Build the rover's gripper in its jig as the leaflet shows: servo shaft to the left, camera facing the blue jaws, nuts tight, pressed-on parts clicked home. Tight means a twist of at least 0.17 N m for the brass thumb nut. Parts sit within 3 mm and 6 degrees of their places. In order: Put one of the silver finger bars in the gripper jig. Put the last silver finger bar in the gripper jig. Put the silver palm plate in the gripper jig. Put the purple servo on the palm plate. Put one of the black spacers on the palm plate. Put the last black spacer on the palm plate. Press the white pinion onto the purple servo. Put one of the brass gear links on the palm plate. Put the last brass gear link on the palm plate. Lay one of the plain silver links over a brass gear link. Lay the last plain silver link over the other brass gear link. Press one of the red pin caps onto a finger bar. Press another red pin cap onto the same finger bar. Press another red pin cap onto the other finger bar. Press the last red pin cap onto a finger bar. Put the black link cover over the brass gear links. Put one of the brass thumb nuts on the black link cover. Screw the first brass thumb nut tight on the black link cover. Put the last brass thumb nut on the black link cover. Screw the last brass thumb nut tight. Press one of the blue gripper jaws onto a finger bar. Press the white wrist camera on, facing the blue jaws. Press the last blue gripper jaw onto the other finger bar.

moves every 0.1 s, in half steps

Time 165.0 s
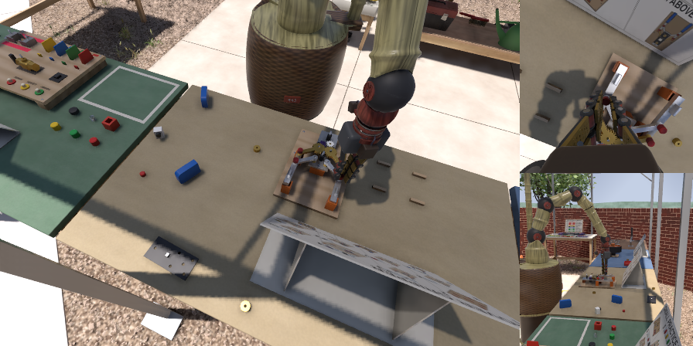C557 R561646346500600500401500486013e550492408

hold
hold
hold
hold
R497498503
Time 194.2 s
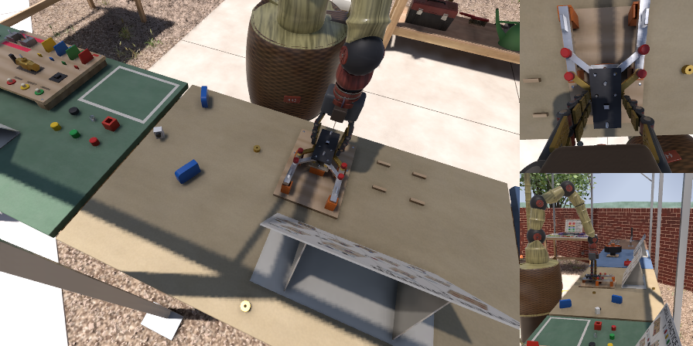C557 R555646374500600501407500537063e546484422

R497448503500498500500
R490446503500484500500
R481466508500464500487
R467484508500438500500
R452492508500418500500
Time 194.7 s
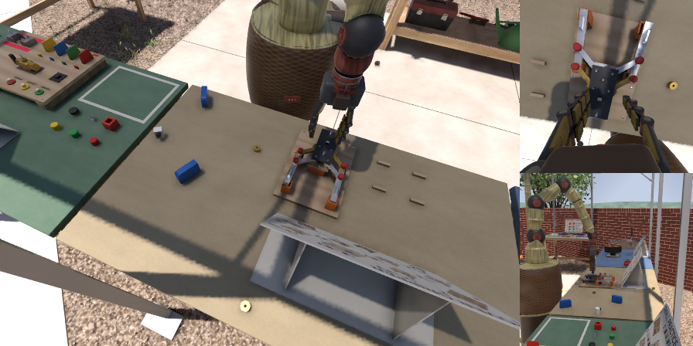C557 R551637375501600500400501507063e544479429

R429500513500404500500
R412506519498400501500
R398514523499398502500
R394518522499400502500
R398526521499398502500
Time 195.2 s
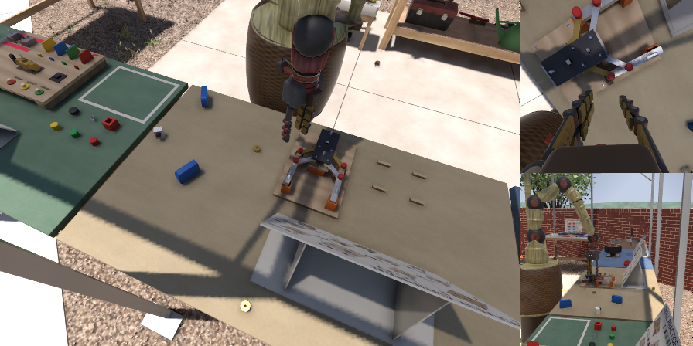C557 R527641379501600500431501427050e533479429

R408530520499398502500
R420534518499398502500
R431534515499402502500
R447536512499420504500
R463532509499442504500
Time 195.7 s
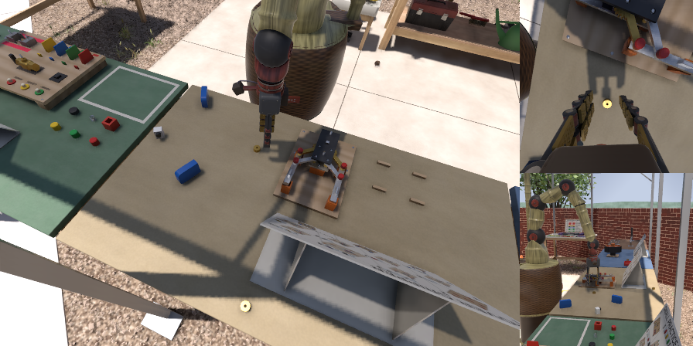C557 R510650382501600501505501400050e522485424

R481520506499468502500
hold
hold
R501496502
hold
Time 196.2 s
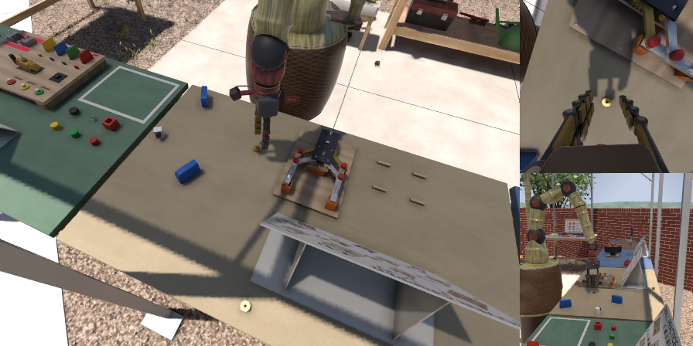C557 R508652383500600500514500401050e520486423

hold
R494498500500482500486
R487498500500462500500
R484500501500448500500
R484500501500444500500
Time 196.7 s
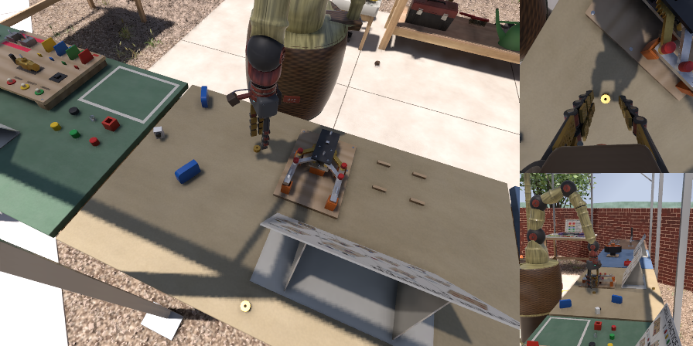C557 R506652382500600500540500408045e519487422

R485502500500450500500
R487508500498460501500
R492526502500476500500
R497542503501488502500
R499544502
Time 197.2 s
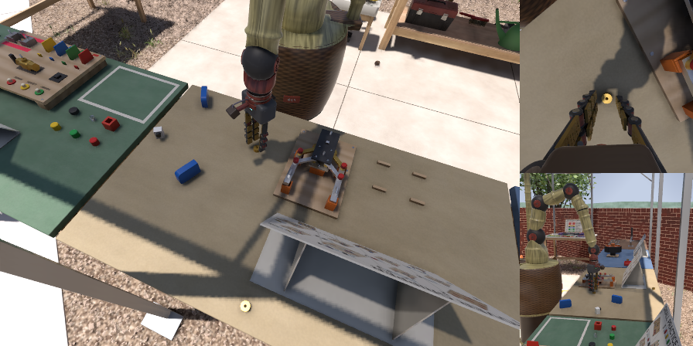C557 R504658382500600501561500421036e516491418

R500532500498500501473
R501516502
hold
hold
hold
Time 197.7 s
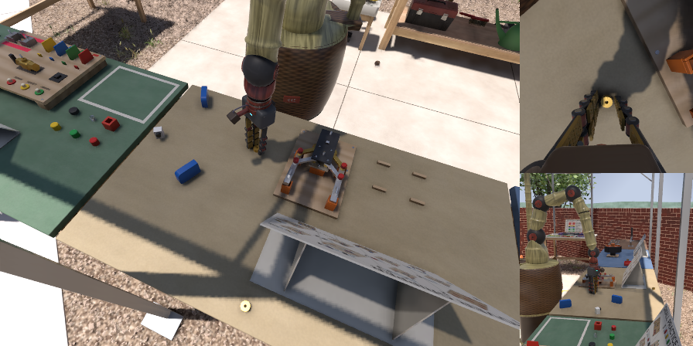C557 R504662382500600500561500421028e515495416

hold
hold
hold
hold
hold
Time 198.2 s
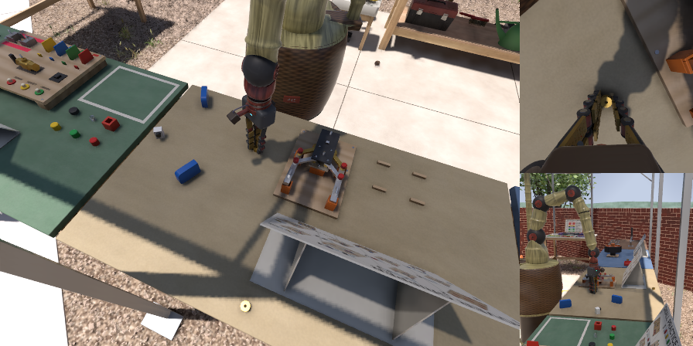C557 R504662382500600500561500421020e515495416

hold
hold
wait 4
R501470502
R502444501
R507436502500498500500
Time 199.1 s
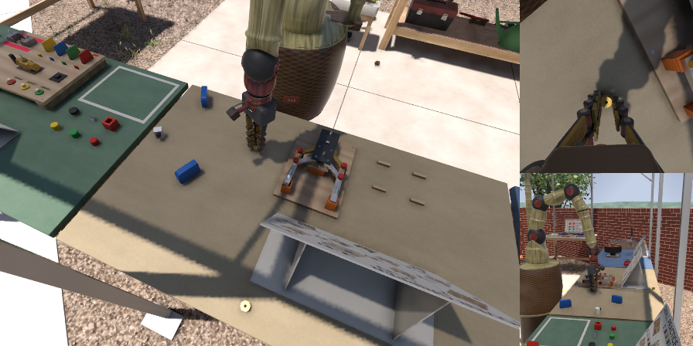C557 R504659382500600500561500421019e516491419

R516448505502492499500
R543456504502478499500
R572460503500464500500
R605458508500452500500
R622456509499446498500
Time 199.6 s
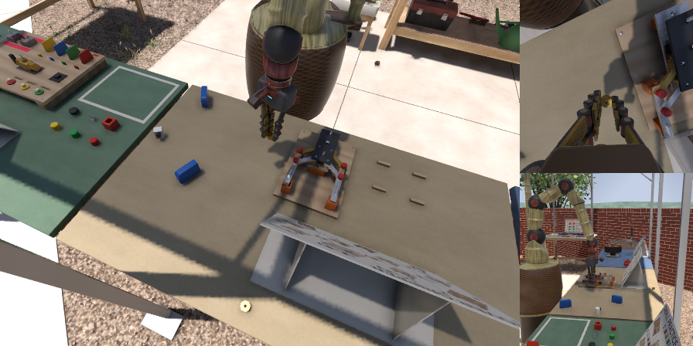C557 R517646383499600500578501437019e527482427

R631456510499446498500
R631460510501448498500
R626464510501446498500
R619470507501444496500
R599480508501450496500
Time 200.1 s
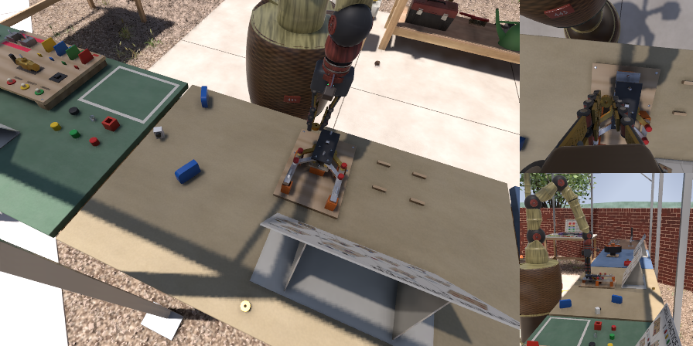C557 R549637385498600500598502480019e543476435

R573490507501462496500
R539504505501478496500
R515512502
R501514502
R498510501
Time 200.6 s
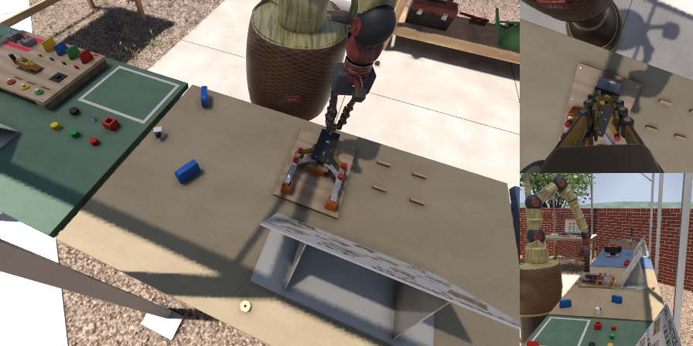C557 R560638385500600500600500498019e548477434

R499504502500500500500
R499500502
R499498502
hold
hold
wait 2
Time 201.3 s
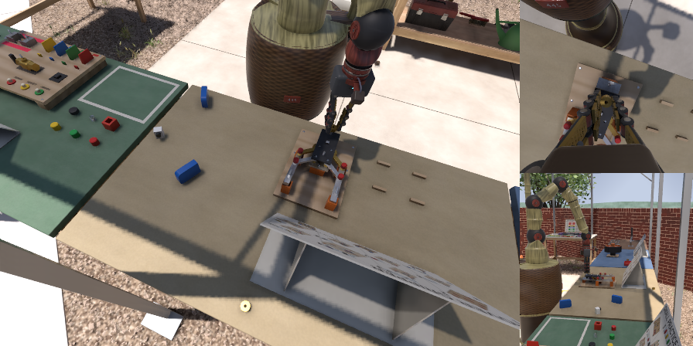C557 R560639385500600500600500498019e548478433

hold
R497498503
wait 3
R498498501
R498502501
R498506501
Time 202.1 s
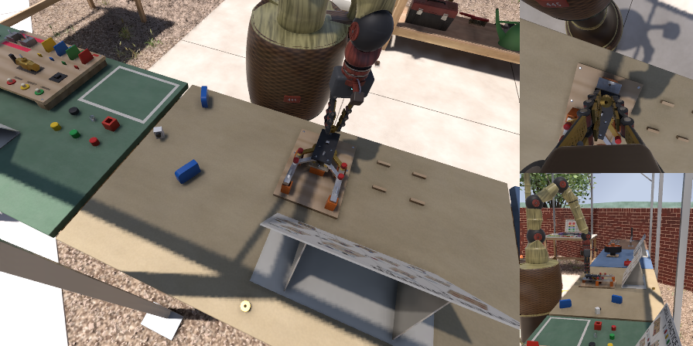C557 R560640385500600500600500498019e548478433

R498508501
R498508501
R499508502
hold
hold
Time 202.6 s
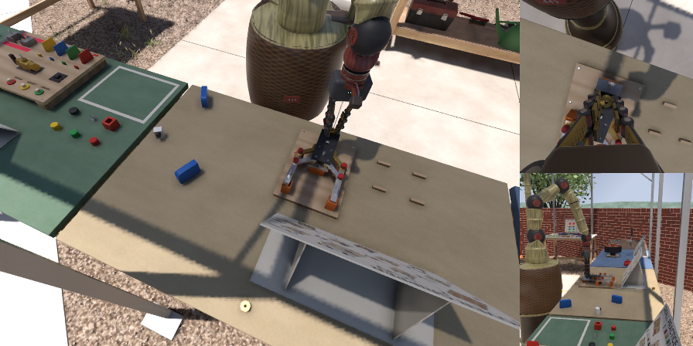C557 R560643385500600500600500498019e548480431

hold
hold
R499500502
R499502502
R499504502
R498502501500508500500
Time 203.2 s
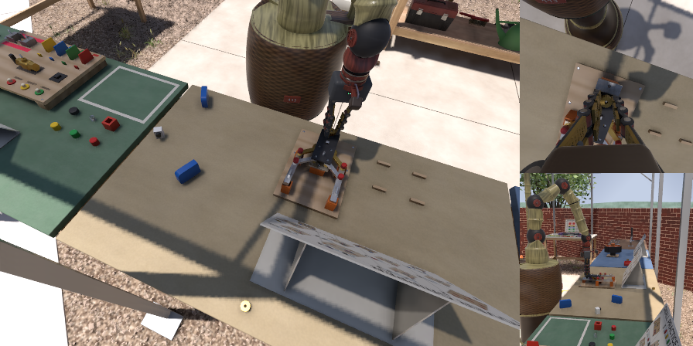C557 R560644385500600500600500498019e549480430

R498500501500550500500
R498498501500596500500
R498498501500620500500
R498498501500624500500
R498498501500626500500
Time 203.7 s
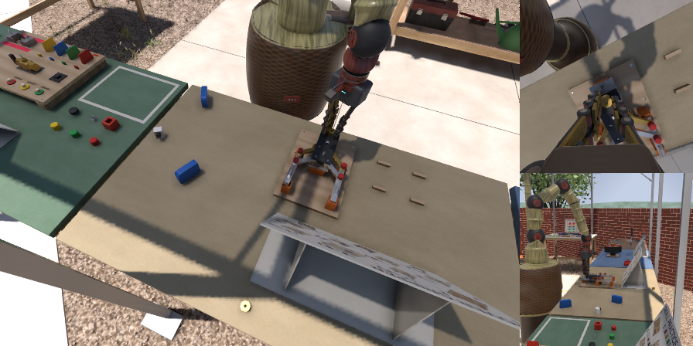C557 R560644385500600500563500422019e549480430

R498498501499626498500
R498498501499626498500
R496498501500626500500
R496498501500626500500
R496498501500628500500
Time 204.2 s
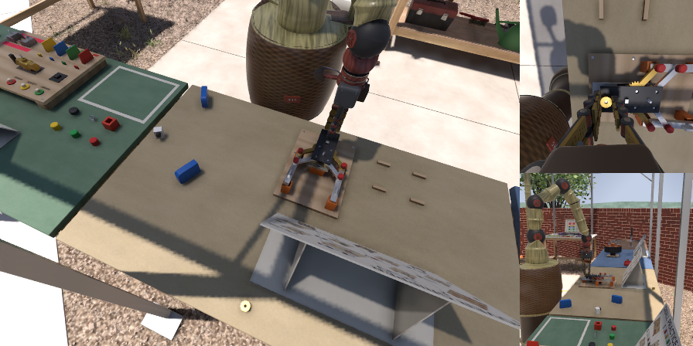C557 R560644385500600500458500409019e549480429

R496498501500628500500
R496498501500626500500
R496498501500626500500
R497498503500626500500
R497498503499626498500
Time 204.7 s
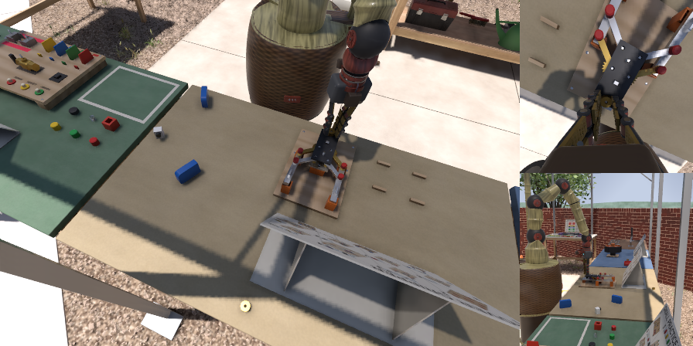C557 R559644385500600500400500498019e549480429

R497498503499626498500
R499498502500626500500
R499498502500626500500
R499498502500626500500
R499498502499628498500
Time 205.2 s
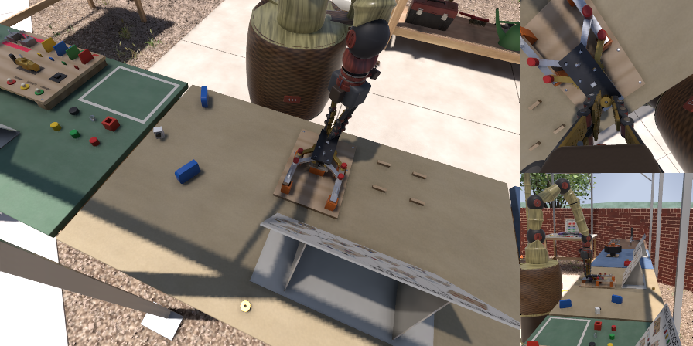C557 R559644385500600501454499589019e549480429

R499498502498626501500
R499498502498626501500
R499498502500626500500
R499498502499628498500
R499498502498626499500
